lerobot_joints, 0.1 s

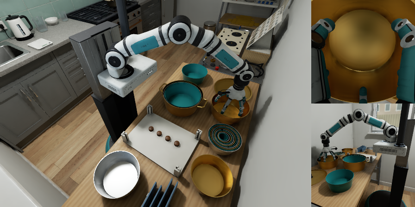R joints -29 59 66 0 55 -53, 653 326 81, -1 0 -100, 16 99 0, 154, tips 0 -85 146, 81 -26 146, 50 69 147, -50 69 146, -81 -26 147. Torso joints 763. Base. Camera 706 -472 835, -43 52 -74, 79 61 -3
{"j1.pos": -28.6, "j2.pos": 59.1, "j3.pos": 66.4, "j4.pos": 0.4, "j5.pos": 54.6, "j6.pos": -52.6, "grip.pos": 97, "thumb_x.pos": 0.0, "thumb_y.pos": -84.9, "thumb_z.pos": 146.3, "index_x.pos": 80.6, "index_y.pos": -25.9, "index_z.pos": 146.5, "middle_x.pos": 49.9, "middle_y.pos": 68.7, "middle_z.pos": 146.9, "ring_x.pos": -49.6, "ring_y.pos": 68.6, "ring_z.pos": 146.2, "little_x.pos": -80.7, "little_y.pos": -26.0, "little_z.pos": 146.7, "t1.pos": 762.9, "forward.pos": 0.0, "left.pos": 0.0, "turn_left.pos": 0.0}

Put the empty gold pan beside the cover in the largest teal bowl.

{"j1.pos": -28.5, "j2.pos": 61.8, "j3.pos": 65.7, "j4.pos": 0.6, "j5.pos": 52.5, "j6.pos": -52.8, "grip.pos": 97, "thumb_x.pos": 0.0, "thumb_y.pos": -84.4, "thumb_z.pos": 146.3, "index_x.pos": 80.4, "index_y.pos": -25.7, "index_z.pos": 146.5, "middle_x.pos": 49.8, "middle_y.pos": 68.7, "middle_z.pos": 147.0, "ring_x.pos": -49.1, "ring_y.pos": 67.9, "ring_z.pos": 146.2, "little_x.pos": -80.7, "little_y.pos": -25.8, "little_z.pos": 146.7, "t1.pos": 762.9, "forward.pos": -0.1, "left.pos": 0.0, "turn_left.pos": 0.0}
